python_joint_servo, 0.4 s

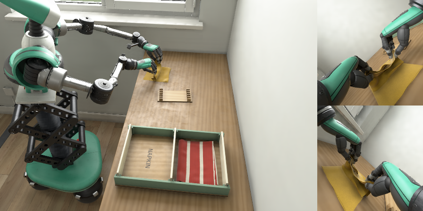R joints 75 17 -87 87 -5 -66 88, 647 49 64, 56 4 -83, 82 7 56, 0, tips 16 36 124, 22 49 125, 5 47 125, -13 47 122, -27 49 110. L joints 79 42 -84 61 -23 31 94, 698 147 63, 35 -44 -83, -50 65 -56, 0, tips 16 -48 121, 21 -58 126, 3 -55 125, -13 -50 121, -28 -52 109. Torso joints 213. Base. Camera 341 -1290 975, 19 73 -66, 97 -24 0
right.servo_j([1.308, 0.302, -1.525, 1.525, -0.087, -1.144, 1.531])
right.gripper.move(0.000)
right.move_thumb(0.016, 0.036, 0.124)
right.move_index(0.022, 0.049, 0.125)
right.move_middle(0.005, 0.047, 0.125)
right.move_ring(-0.013, 0.047, 0.122)
right.move_little(-0.027, 0.049, 0.110)
left.servo_j([1.384, 0.726, -1.473, 1.071, -0.393, 0.539, 1.633])
left.gripper.move(0.000)
left.move_thumb(0.016, -0.048, 0.121)
left.move_index(0.021, -0.058, 0.126)
left.move_middle(0.003, -0.055, 0.125)
left.move_ring(-0.013, -0.050, 0.121)
left.move_little(-0.028, -0.052, 0.109)
torso.move(0.213)
base.move(0.000, 0.000, 0.000)

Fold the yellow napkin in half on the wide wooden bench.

right.servo_j([1.362, 0.327, -1.507, 1.531, -0.018, -1.113, 1.486])
right.move_thumb(0.021, 0.074, 0.103)
right.move_index(0.018, 0.025, 0.113)
right.move_middle(0.005, 0.036, 0.119)
left.servo_j([1.463, 0.718, -1.530, 1.095, -0.421, 0.472, 1.739])
left.move_thumb(0.021, -0.077, 0.103)
left.move_index(0.020, -0.033, 0.115)
left.move_middle(0.005, -0.044, 0.120)
left.move_ring(-0.013, -0.049, 0.122)
left.move_little(-0.028, -0.051, 0.109)
